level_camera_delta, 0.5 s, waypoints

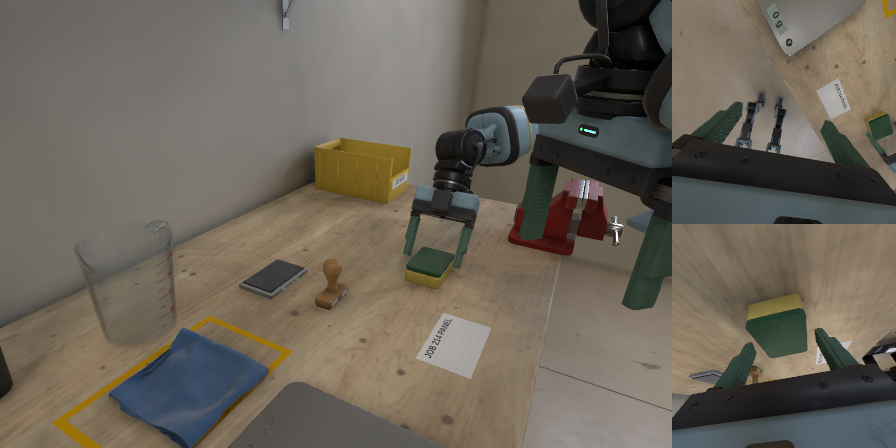R 186 363 705, -25 86 -44, 87 -1 -50, 83. L 212 165 327, 0 100 0, -26 0 97, 110. Camera 403, 1 40 92, 100 -2 0

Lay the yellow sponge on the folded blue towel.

R500519500500500500500 L500500500
